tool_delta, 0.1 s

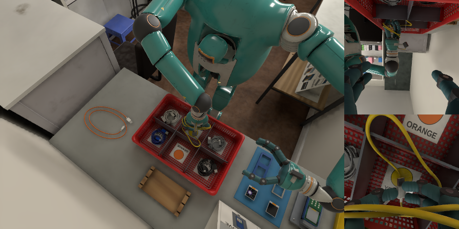R 96 768 312, 0 100 0, -99 0 17, 7, tips 0 -14 129, 12 8 129, -12 12 132. L 274 603 138, -83 8 55, -55 0 -83, 110, tips 0 64 145, 12 -63 146, -12 -63 147. Base. Camera 1620, -1 89 45, 100 1 0

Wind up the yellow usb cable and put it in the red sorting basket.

R498501499500500525493t500503498i500500500m500496497 L500500500500500500501t500500500i500500500m500500500 B500500500
